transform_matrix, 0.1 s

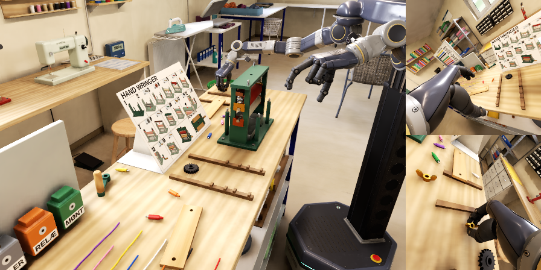R 556 -510 20, 0 0 -100, 83 56 0, 9, tips 15 34 124, 24 57 126, 7 59 125, -10 43 56, -22 42 51. L 491 361 316, 42 0 -91, -91 0 -42, 86, tips 15 4 124, 24 -97 125, 6 -98 126, -10 -40 66, -21 -39 59. Base. Camera 847 1120 600, -9 -88 -47, -99 11 0
right matrix: -0.564 0.826 0.001 0.556 0.826 0.564 -0.001 -0.510 -0.002 0.000 -1.000 0.020; gripper: 0.009; thumb: 0.015 0.034 0.124; index: 0.024 0.057 0.126; middle: 0.007 0.059 0.125; ring: -0.010 0.043 0.056; little: -0.022 0.042 0.051
left matrix: 0.002 -0.909 0.416 0.491 -1.000 -0.003 -0.002 0.361 0.003 -0.416 -0.909 0.316; gripper: 0.086; thumb: 0.015 0.004 0.124; index: 0.024 -0.097 0.125; middle: 0.006 -0.098 0.126; ring: -0.010 -0.040 0.066; little: -0.021 -0.039 0.059
base: 0.000 0.000 0.000

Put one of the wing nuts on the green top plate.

right matrix: -0.564 0.826 0.002 0.555 0.826 0.564 -0.001 -0.510 -0.002 0.001 -1.000 0.048; gripper: 0.000; thumb: 0.017 0.046 0.121; index: 0.023 0.050 0.124; middle: 0.006 0.055 0.123; ring: -0.010 0.044 0.055; little: -0.021 0.041 0.051
left matrix: 0.002 -0.909 0.416 0.490 -1.000 -0.003 -0.002 0.361 0.003 -0.416 -0.909 0.316
